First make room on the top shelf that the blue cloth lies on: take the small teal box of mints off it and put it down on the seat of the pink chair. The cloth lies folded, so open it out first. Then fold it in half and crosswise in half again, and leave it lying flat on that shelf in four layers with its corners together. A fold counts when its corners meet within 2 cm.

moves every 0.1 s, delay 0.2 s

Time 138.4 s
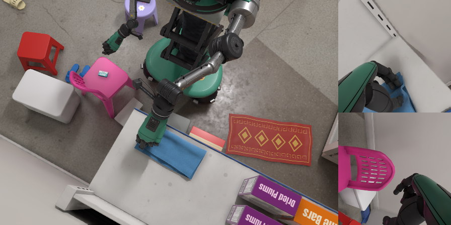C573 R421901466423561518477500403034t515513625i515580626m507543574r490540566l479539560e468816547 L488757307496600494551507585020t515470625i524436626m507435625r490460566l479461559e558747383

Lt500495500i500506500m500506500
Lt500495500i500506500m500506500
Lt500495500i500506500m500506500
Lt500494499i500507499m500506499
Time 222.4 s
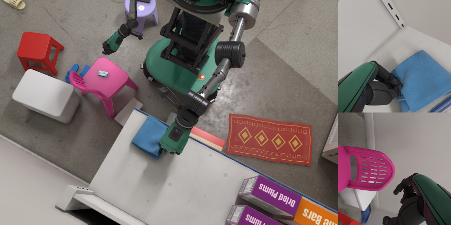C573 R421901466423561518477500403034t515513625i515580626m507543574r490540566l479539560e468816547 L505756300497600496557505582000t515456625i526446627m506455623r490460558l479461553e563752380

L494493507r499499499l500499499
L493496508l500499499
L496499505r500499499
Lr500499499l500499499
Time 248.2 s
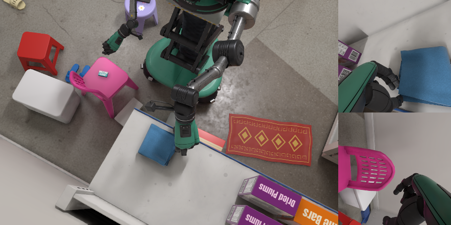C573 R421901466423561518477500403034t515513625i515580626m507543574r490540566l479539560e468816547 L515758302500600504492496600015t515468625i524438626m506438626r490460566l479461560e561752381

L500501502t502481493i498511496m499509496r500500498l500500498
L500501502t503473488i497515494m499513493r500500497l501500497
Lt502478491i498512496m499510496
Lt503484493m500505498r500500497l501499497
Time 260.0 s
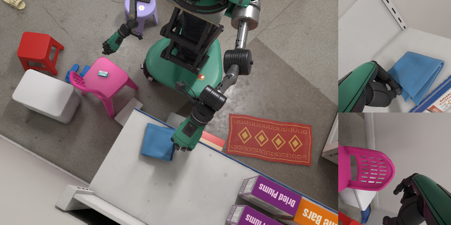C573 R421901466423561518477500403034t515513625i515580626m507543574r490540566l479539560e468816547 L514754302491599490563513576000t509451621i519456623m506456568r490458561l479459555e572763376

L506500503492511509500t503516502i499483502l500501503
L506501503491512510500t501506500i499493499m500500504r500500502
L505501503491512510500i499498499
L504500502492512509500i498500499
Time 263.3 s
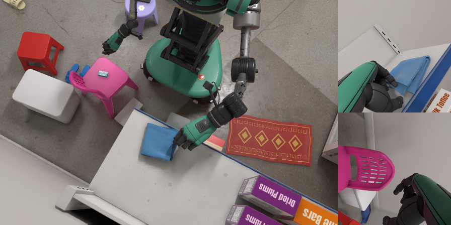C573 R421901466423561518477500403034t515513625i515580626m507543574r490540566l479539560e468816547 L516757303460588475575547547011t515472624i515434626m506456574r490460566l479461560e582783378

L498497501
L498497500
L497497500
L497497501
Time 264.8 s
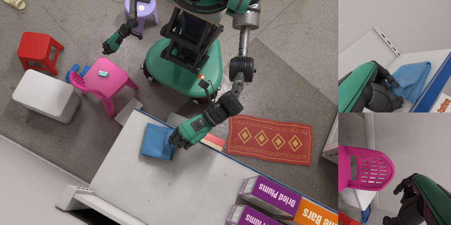C573 R421901466423561518477500403034t515513625i515580626m507543574r490540566l479539560e468816547 L512754303460588475575547546011t515472624i515435626m506456574r490460566l479461560e580781377

L502501501t500497500i500504500
L502501501t500497500i501505500
Lt500496500i500505500
L501500501t500496500i501505500
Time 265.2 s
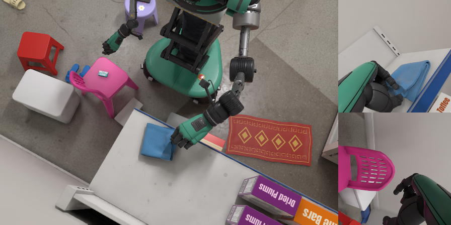C573 R421901466423561518477500403034t515513625i515580626m507543574r490540566l479539560e468816547 L513755304460588475575547546003t515467624i516442625m506456574r490460566l479461560e580782377

Lt500496500i501505499
Lt500496500i501505499
Lt500496500i500504499
Lt500496500
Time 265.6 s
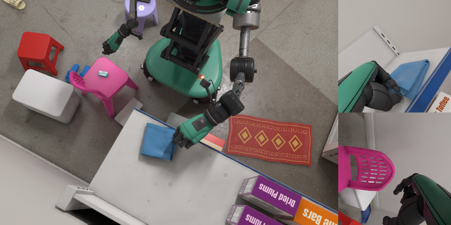C573 R421901466423561518477500403034t515513625i515580626m507543574r490540566l479539560e468816547 L513755304460588475575547546000t515463624i517447626m506456574r490460566l479461560e581782378

Lt500495500i500503499
Lt500494500
Lt500493499
Lt501493499
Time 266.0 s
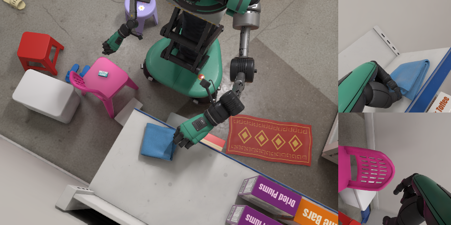C573 R421901466423561518477500403034t515513625i515580626m507543574r490540566l479539560e468816547 L513755304460588475575547546000t515460625i517449625m506456574r490460566l479461560e581782378

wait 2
L500499500t501491497i501507498
L500496501t503476491i504521491m500500497r500500497l500499498
L500492501t505464483i507533482l501500497
L500491501t505462481i508536479m500500497
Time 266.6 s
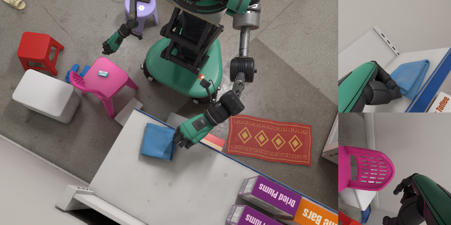C573 R421901466423561518477500403034t515513625i515580626m507543574r490540566l479539560e468816547 L513755304460588475575547546000t514458626i516447626m506456574r490460566l479461560e581782377

L500492501i508536479m500500497r500500497l501500497
L500494501m500500497
Lt509464481m500500497r500500497l500500498
Lm500500497r500500497l500500498
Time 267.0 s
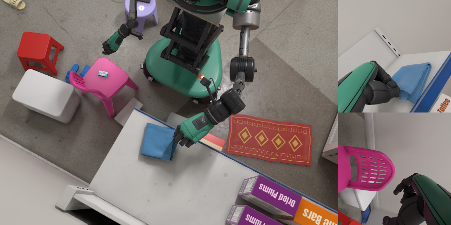C573 R421901466423561518477500403034t515513625i515580626m507543574r490540566l479539560e468816547 L513752304460588475575547546000t511454624i517449626m506456571r491460563l479461556e580780377

Lm500500497l500500498
Lt506503500i500499500r499499499l500499499
Li500499500m500501501r499499502l500499502
Lt505502500m500501504r500500504l500500504
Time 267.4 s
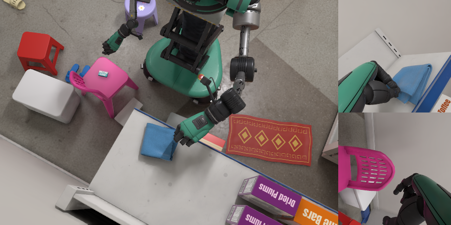C573 R421901466423561518477500403034t515513625i515580626m507543574r490540566l479539560e468816547 L513751305460588475575547546000t509454624i517450625m506455568r491460559l479461554e580780377

Lt506469484i506532483m500501500r500499500l500499500
Lt504473489i505529486m500500496r500500498l500500498
Lt504481492i502513495m500500498r500499496l500499496
Lt504502500i500490502m499503516r500500499l500500499
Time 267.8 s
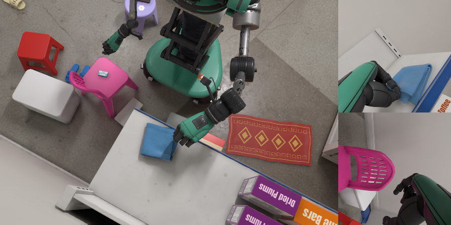C573 R421901466423561518477500403034t515513625i515580626m507543574r490540566l479539560e468816547 L513751305460588475575547546000t513458624i517449625m506456570r490459562l479460556e580780377

Lt503526504i501462504m498484546r500500502l501500501
Lt499549501i504451500m499451555r500501505l500500502
Lt502550499i505459498m501437540r500501503l501501505
Lt502535495i506480497m502451515r500500502
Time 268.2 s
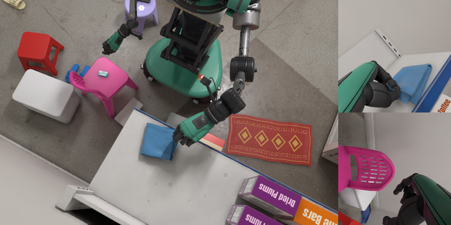C573 R421901466423561518477500403034t515513625i515580626m507543574r490540566l479539560e468816547 L513751305460588475575547546011t513468626i517429629m505454598r490459560l479460554e580780377

Li504487496r500500502l500501504
Lm500492499
Li501495498r500500502
Lt501500500i500499500r500500502
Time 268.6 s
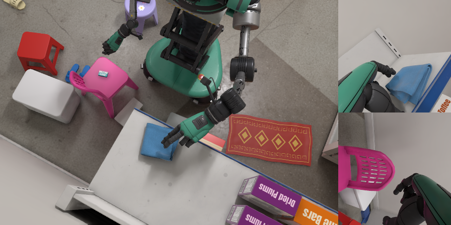C573 R421901466423561518477500403034t515513625i515580626m507543574r490540566l479539560e468816547 L513751305460588475575547546096t514510623i523399626m506397626r490460563l479461558e580780377

Lt501492502i500506502m500503500
Lt501486502i500513502m500509500
Lt500483501i500514501m500513500
Lt500487500i500511499m500512500
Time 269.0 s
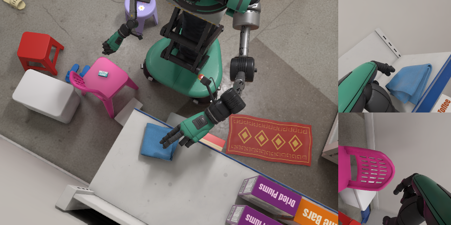C573 R421901466423561518477500403034t515513625i515580626m507543574r490540566l479539560e468816547 L513751305460588475575547546096t515511623i524395624m506394625r490460566l478461559e580780377

Lt500489499i500509499m500512500
Lt500488500i500511500m500512500
Lt500485500i500513500m500512500
Lt500487500i500513500m500512500
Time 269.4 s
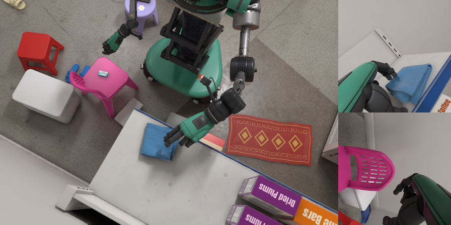C573 R421901466423561518477500403034t515513625i515580626m507543574r490540566l479539560e468816547 L513751305460588475575547546064t515491624i524413625m506411625r490460566l478461559e580780377

Lt500490500i500512500m500512500
Lt500492500i500511500m500512500
Lt500497500i500505500m500510500
Lt500498500i500505500m500505500
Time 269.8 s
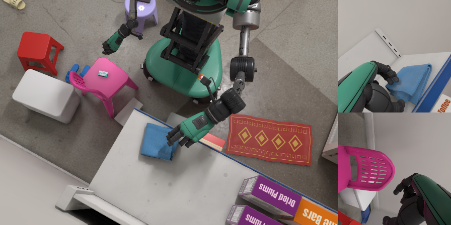C573 R421901466423561518477500403034t515513625i515580626m507543574r490540566l479539560e468816547 L513751305460588475575547546034t515477624i524428625m506426625r490460566l478461559e580780377

Lt500501500i499500500m501500500
Lt500493498i499504499m500502499r500500499
Lt500499500i500501500m500502500r499500500
Lt500496499i500502499m500503499
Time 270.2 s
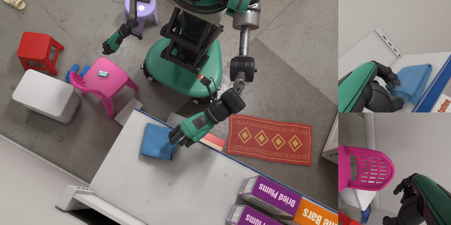C573 R421901466423561518477500403034t515513625i515580626m507543574r490540566l479539560e468816547 L513751305460588475575547546025t515473624i523434625m506433625r490460566l478461559e580780377

Lt501489497i500506499m500506498r500500498l501500498
Lt500501500i500499500m500500501r501500500l501500500
Lt500495499i500502500m500503500r500500499l501500499
Lt499507502i500496501m500497501r500500501l500500501
Ll500500501
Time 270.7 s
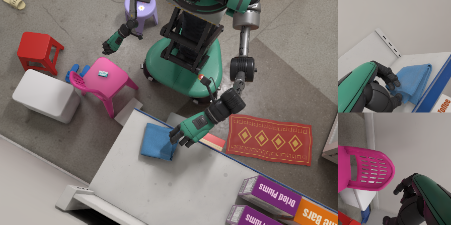C573 R421901466423561518477500403034t515513625i515580626m507543574r490540566l479539560e468816547 L513751305460588475575547546014t516467622i523437624m506437625r490460565l479461558e580780377

Lm500497501r500500501
Lt500502501
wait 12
L502501501500500499500
L503502502501501499500
L504502502501501499500
